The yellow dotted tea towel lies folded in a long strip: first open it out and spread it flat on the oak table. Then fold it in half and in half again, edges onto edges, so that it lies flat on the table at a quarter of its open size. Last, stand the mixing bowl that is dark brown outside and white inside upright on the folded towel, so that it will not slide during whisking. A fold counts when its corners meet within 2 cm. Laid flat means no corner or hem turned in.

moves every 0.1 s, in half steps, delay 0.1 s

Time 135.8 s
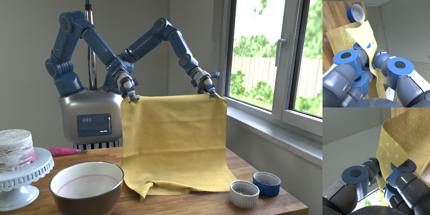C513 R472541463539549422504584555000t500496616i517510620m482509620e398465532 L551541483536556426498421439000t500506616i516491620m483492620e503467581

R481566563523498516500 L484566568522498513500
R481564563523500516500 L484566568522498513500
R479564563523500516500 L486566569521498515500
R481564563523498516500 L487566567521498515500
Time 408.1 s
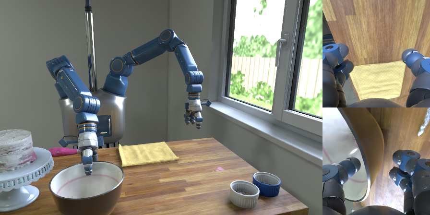C513 R440590420513586450479551583044t500466616i515532618m485532618e390516505 L541582521503600491525491404074t500549616i515453617m485453617e511481582

hold
Rt500505500i500495500m500495500
hold
Ri500495500m500494500
Rt500505500i500494500m500494500
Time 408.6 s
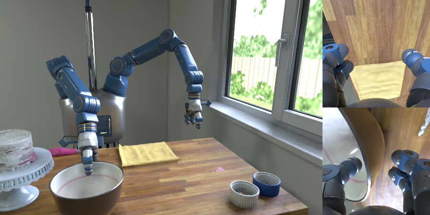C513 R440590420513586450479552583038t500469616i515529618m485530618e390516505 L541582521503600491525491404074t500549616i515453617m485453617e511481582

Rt500505500i500494500m500494500
Rt500505500i500494500m500494500
Rt500505500i500494499m500494499
Rt500505500i500494499m500494499
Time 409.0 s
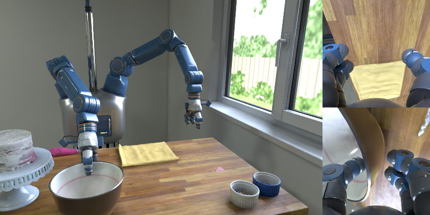C513 R440590420513586450479552583027t500474616i515524618m485523618e390516505 L541582521503600491525491404074t500549616i515453617m485453617e511481582

Rt500505500i500494500m500494500
Rt500505500m500495500
Rt500505500i500495500m500495500
Rt500505500i500494501m500493502
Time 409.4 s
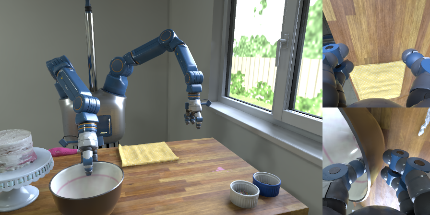C513 R440590420513586450479552583016t500479616i515518618m485517618e390516505 L541582521503600491525491404074t500549616i515453617m485453617e511481582

Rt500505500i500493503m500493503
Rt500505500i500492501m500492500
Rt500505500i500492499m500495499
Rt500501499i500496498
